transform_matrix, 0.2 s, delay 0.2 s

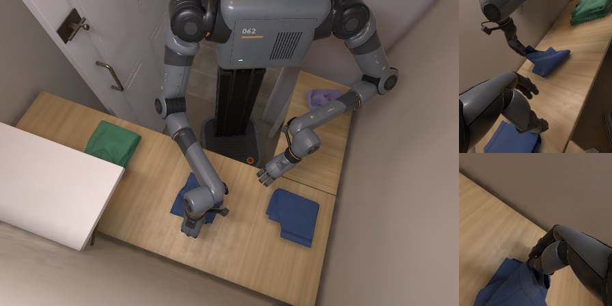R 568 -245 925, -25 16 -95, 82 -48 -30, 0, tips 16 39 124, 24 53 125, 6 55 125, -13 49 121. L 403 42 945, -2 -2 -100, -56 83 0, 59, tips 17 -9 124, 27 -84 125, 6 -85 125, -16 -85 121. Base. Camera 634 -217 1887, -32 11 -94, 11 99 8
right matrix: 0.508 0.823 -0.253 0.568 0.861 -0.484 0.156 -0.245 0.006 -0.297 -0.955 0.925; gripper: 0.000; thumb: 0.016 0.039 0.124; index: 0.024 0.053 0.125; middle: 0.006 0.055 0.125; ring: -0.013 0.049 0.121
left matrix: -0.827 -0.562 -0.022 0.403 -0.562 0.827 -0.020 0.042 0.029 -0.004 -1.000 0.945; gripper: 0.059; thumb: 0.017 -0.009 0.124; index: 0.027 -0.084 0.125; middle: 0.006 -0.085 0.125; ring: -0.016 -0.085 0.121
base: 0.000 0.000 0.000

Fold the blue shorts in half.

right matrix: 0.558 0.780 -0.284 0.593 0.830 -0.523 0.193 -0.258 0.001 -0.343 -0.939 0.887; thumb: 0.020 0.063 0.114; index: 0.023 0.039 0.119; middle: 0.006 0.047 0.121
left matrix: -0.827 -0.562 -0.023 0.403 -0.562 0.827 -0.021 0.043 0.030 -0.004 -1.000 0.945; ring: -0.016 -0.084 0.121
